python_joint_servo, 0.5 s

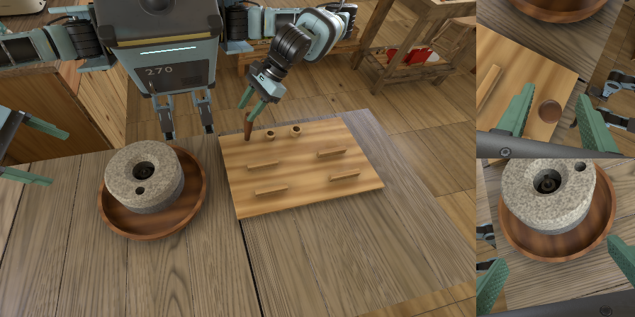R joints 140 62 -92 93 129 -82 132, 517 -277 215, 8 59 -80, 99 -13 1, 110. L joints 137 66 -90 125 -65 68 -18, 425 187 153, 13 -53 -84, -97 -23 0, 46. Torso joints 385. Base. Camera 877 26 634, -52 16 -84, 26 97 3
right.servo_j([2.451, 1.081, -1.603, 1.620, 2.246, -1.436, 2.302])
right.gripper.move(0.110)
left.servo_j([2.388, 1.153, -1.578, 2.179, -1.132, 1.179, -0.315])
left.gripper.move(0.046)
torso.move(0.385)
base.move(0.000, 0.000, 0.000)

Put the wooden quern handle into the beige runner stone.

right.servo_j([2.454, 1.080, -1.602, 1.619, 2.247, -1.439, 2.303])
left.servo_j([2.325, 1.175, -1.651, 2.218, -1.223, 1.087, -0.334])
torso.move(0.384)
